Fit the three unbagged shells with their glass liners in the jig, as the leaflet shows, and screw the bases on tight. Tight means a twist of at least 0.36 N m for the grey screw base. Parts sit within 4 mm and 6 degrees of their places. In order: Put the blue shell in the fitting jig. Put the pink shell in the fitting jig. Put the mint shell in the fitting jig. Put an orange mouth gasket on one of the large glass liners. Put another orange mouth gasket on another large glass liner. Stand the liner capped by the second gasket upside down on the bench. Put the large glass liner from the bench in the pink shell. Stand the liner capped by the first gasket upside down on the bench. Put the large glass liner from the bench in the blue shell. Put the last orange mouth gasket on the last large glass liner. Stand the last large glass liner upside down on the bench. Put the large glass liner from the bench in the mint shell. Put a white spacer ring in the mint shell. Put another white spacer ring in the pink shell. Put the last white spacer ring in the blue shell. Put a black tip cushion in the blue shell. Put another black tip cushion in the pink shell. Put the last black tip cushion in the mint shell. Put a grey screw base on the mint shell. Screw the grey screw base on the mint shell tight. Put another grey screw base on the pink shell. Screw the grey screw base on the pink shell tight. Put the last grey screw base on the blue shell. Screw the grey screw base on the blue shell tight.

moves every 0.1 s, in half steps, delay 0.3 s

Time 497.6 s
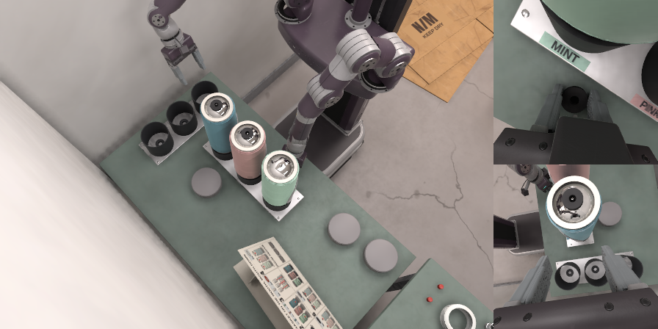C569 R444786434530591470429500430072e481698476 L526892386489596475408500540038e548770408

hold
L505488506
L510472511
L515448512
L515428512502498499500
L514416511e502414504
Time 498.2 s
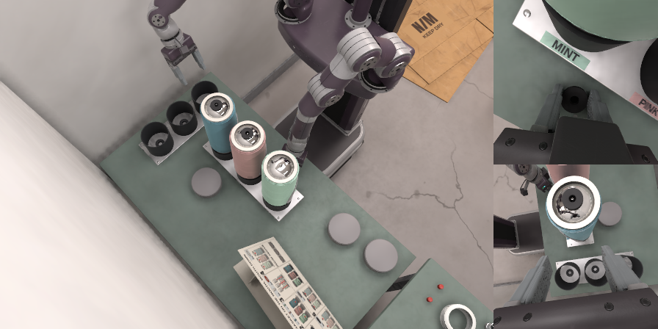C569 R444786434530591470429500430072e481698476 L526891387488596474408500540038e548769408

Re497502499 L514412506
L511408503
L511410503
L507406501
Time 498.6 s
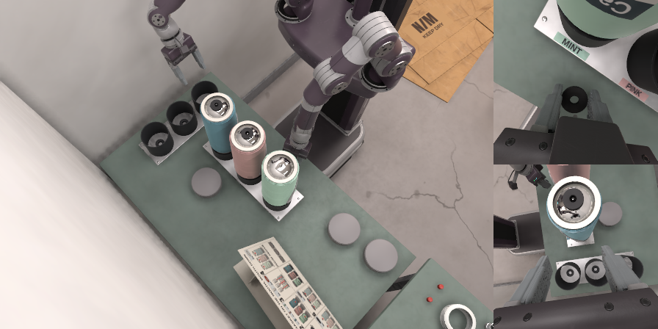C569 R444786434530590470429500430072e481697476 L529874389488596475408499540038e551754410

L510406502499500498500
L509406500
L507406501
L507404501501502497500
